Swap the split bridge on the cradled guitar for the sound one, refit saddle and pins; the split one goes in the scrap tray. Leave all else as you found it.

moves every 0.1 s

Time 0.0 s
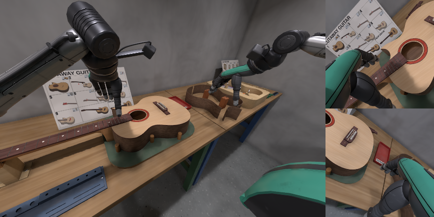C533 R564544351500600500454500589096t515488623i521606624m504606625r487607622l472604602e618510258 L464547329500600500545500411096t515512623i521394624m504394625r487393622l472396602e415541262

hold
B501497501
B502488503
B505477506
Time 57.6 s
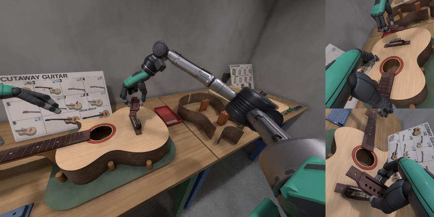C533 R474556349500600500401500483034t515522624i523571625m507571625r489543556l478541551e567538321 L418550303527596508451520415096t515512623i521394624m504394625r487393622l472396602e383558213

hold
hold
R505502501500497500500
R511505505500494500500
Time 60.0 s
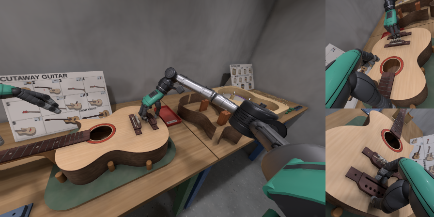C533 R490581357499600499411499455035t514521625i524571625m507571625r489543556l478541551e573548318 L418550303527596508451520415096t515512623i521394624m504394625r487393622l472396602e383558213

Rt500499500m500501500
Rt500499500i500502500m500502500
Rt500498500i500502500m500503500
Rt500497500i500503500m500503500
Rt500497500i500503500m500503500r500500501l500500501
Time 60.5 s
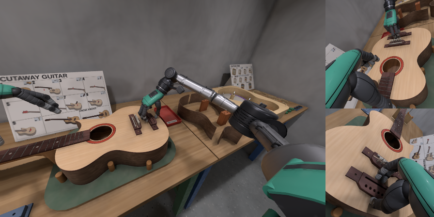C533 R490580357499600499411499455041t514518625i524573625m507574625r489543556l478541551e573548318 L418550303527596508451520415096t515512623i521394624m504394625r487393622l472396602e383558213

Ri500503500r500499502
Rm500502500r500498506l501498505
Rr500499504l501499503
R500497500t501500500i500501500l501498504
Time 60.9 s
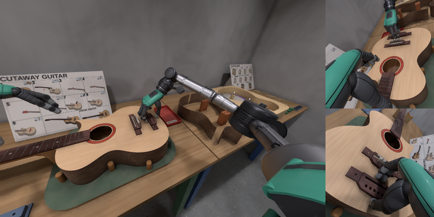C533 R490580357499600499411499455045t514517625i524576625m507577625r490541561l478540555e573548318 L418550303527596508451520415096t515512623i521394624m504394625r487393622l472396602e383558213

R500492500r500500502l501498503
R500486500l501499503
R500481500r500500502
R498479497r500500502
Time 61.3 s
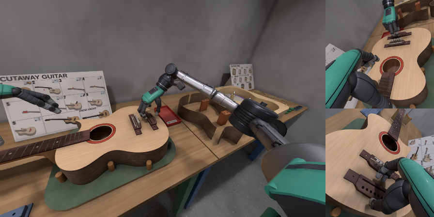C533 R490575357499600499411499455045t515517625i524577625m507577625r490541563l479539558e572546319 L418550303527596508451520415096t515512623i521394624m504394625r487393622l472396602e383558213

R494481492500500499500l500500501
R491486489r500500502
R492491490501500499500r500499501
R495495494
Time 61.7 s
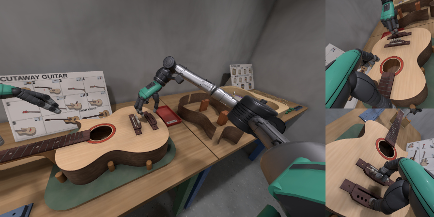C533 R487569353500600500411500455045t515517625i524577625m507577625r490541565l479539559e571544319 L418550303527596508451520415096t515512623i521394624m504394625r487393622l472396602e383558213

Rr500499501
hold
hold
Rt500499500i500502501m500499500
Rt500493501i499509502m499491497
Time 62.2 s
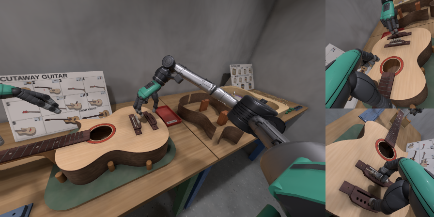C533 R487569353501600500411500455046t515516625i524579626m507576625r490540566l479539559e571544319 L418550303527596508451520415096t515512623i521394624m504394625r487393622l472396602e383558213

Rt500483501i495518501m498475480
R500499500t500476499i495523498m499469460
Rt500479497i494518496m501480461
Ri495510497m501492475
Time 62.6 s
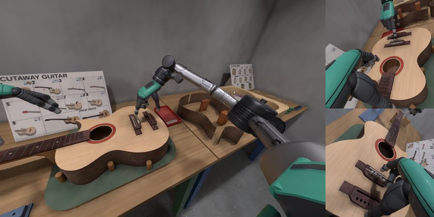C533 R487569353501600500411500455068t515491624i517603624m506545583r490540566l479539559e571544319 L418550303527596508451520415096t515512623i521394624m504394625r487393622l472396602e383558213

Ri497504499m501499489
Rm500499494
Rm500500496
hold
hold
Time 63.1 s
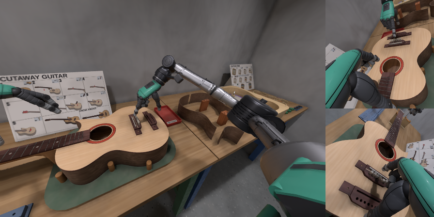C533 R486569353501600500411500455072t515488623i515606624m506544574r490540566l479539559e571544319 L418550303527596508451520415096t515512623i521394624m504394625r487393622l472396602e383558213

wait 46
R498500497t500509502i500497501
R495501494t500514502i500492502
R493501492t500516501i500489501
R493500492t500512500i500488500
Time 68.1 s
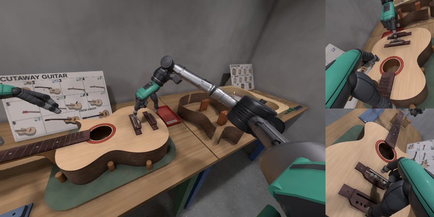C533 R485569351501600500411500455054t515501625i515597626m506544574r490540566l479539559e570544319 L418550303527596508451520415096t515512623i521394624m504394625r487393622l472396602e383558213

R493500492t500511500i500489500
R493500492t500512500i500487500
R493500492t500515500i500487500
R493500492t500512500i500488500
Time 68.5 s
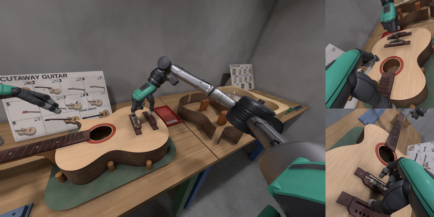C533 R482569348501600500411501455034t515514625i515583625m506544574r490540566l479539559e570545320 L418550303527596508451520415096t515512623i521394624m504394625r487393622l472396602e383558213

R492501492t500509500i500488500e499498500
R492501492t500503500
R493502493t501506498i501491498m500500499r500501499l500501500
R495507494t501500500i499499500m501500500r500501500
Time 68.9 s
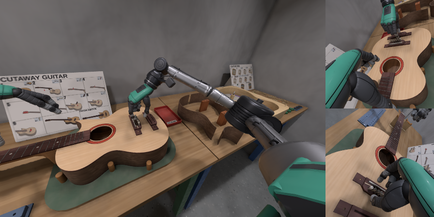C533 R479570344501600500411501455016t515525624i516569625m506543574r490540566l479539559e569545320 L418550303527596508451520415096t515512623i521394624m504394625r487393622l472396602e383558213

R497511496t500502500i500498500m500500501
R499514498t501513497i502487497m500500498r500500498l501500499
R500513500t499500500i500499500m499500500r500499500l501500500
R500509500t500504499i500496499
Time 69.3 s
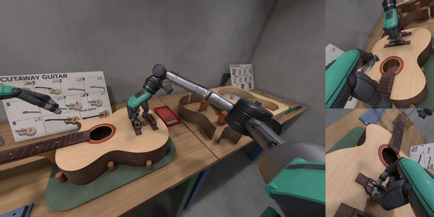C533 R478576343501600500411500455004t516533623i517561623m506543573r490540565l479539559e569547320 L418550303527596508451520415096t515512623i521394624m504394625r487393622l472396602e383558213

R500504500t501512497i501489497m500500498r500500498l500500498
Rt500501500i499500500m501500500r500501500l500500501
Rt499493502i498507502m500500501r500500501
Rt499489503i498510503
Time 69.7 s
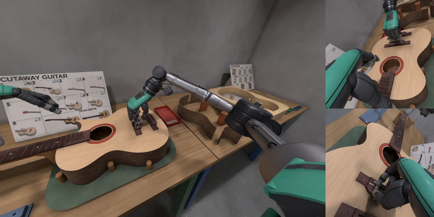C533 R478577343501600500411500455005t515533623i516562624m507543573r490540566l479539559e569547319 L418550303527596508451520415096t515512623i521394624m504394625r487393622l472396602e383558213

Rt500498501i500502501
Rt500505500i500496500
R501500500t500507500i500494500
Rt500505500
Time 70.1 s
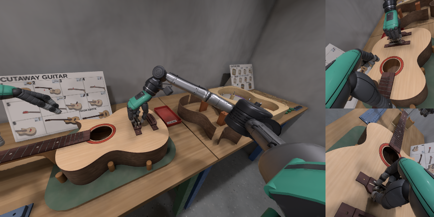C533 R478577343501600500411500455005t515533624i515562626m506543574r490540566l479539560e569547319 L418550303527596508451520415096t515512623i521394624m504394625r487393622l472396602e383558213

Rt500505500i500499500
Rt500505500i500501500
Rt500504500
Rt500505500
